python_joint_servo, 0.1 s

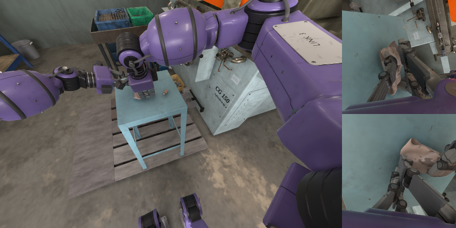R joints 120 57 -84 109 -106 82 -5, 620 -45 810, 28 -9 -96, 96 -5 28, 0. L joints 98 66 -73 85 -27 36 -4, 703 -3 837, 16 -90 -40, -14 -42 89, 12. Torso joints 286. Camera 210 -24 1201, 55 -19 -81, -33 -95 0
right.servo_j([2.100, 0.993, -1.471, 1.905, -1.852, 1.438, -0.086])
right.gripper.move(0.000)
left.servo_j([1.717, 1.147, -1.279, 1.488, -0.471, 0.626, -0.072])
left.gripper.move(0.012)
torso.move(0.286)

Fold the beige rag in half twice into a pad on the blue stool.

left.servo_j([1.719, 1.141, -1.277, 1.473, -0.470, 0.634, -0.074])
